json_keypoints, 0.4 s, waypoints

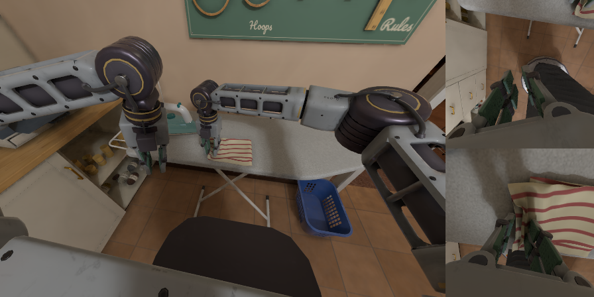R 525 134 905, 0 -2 -100, -12 -99 2, 30. L 318 231 1042, -2 18 -98, 45 -88 -17, 20. Camera 103 14 1345, 69 12 -71, 17 -99 0
{"right": {"points": [524.5, 136.1, 1024.9, 527.8, 158.2, 904.4, 521.6, 109.0, 905.4]}, "left": {"points": [321.0, 210.0, 1160.5, 327.4, 213.8, 1039.1, 309.4, 248.6, 1045.7]}}

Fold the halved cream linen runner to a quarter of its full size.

{"right": {"points": [503.1, 155.2, 1058.4, 509.2, 193.5, 938.4, 499.5, 116.5, 938.5]}, "left": {"points": [321.3, 210.5, 1160.2, 327.8, 214.4, 1038.8, 309.8, 249.2, 1045.5]}}
